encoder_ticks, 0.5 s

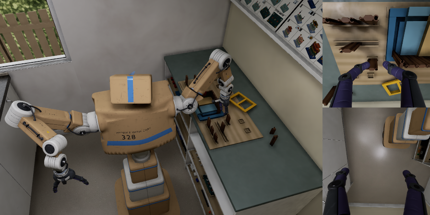R joints -8 133 18 136 -60 31 65, 254 -381 269, 0 0 -100, 0 100 0, 126, tips 0 -74 146, 0 74 147. L joints 25 140 -122 117 0 11 68, -117 615 136, -2 11 -99, -100 -3 1, 30, tips 0 24 146, 0 -23 147. Torso joints 584. Base. Camera 890 -92 1390, -67 17 -72, 26 97 -1
1955,3558,2248,3595,1368,2406,2785,126,0,-74,146,0,74,147,2329,3636,656,3376,2048,2173,2816,30,0,24,146,0,-23,147,584,0,0,2048

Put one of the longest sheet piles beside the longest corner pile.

1954,3558,2248,3595,1368,2406,2785,126,0,-74,146,0,74,147,2297,3625,673,3384,2083,2194,2596,30,0,24,146,0,-23,147,584,0,0,2048
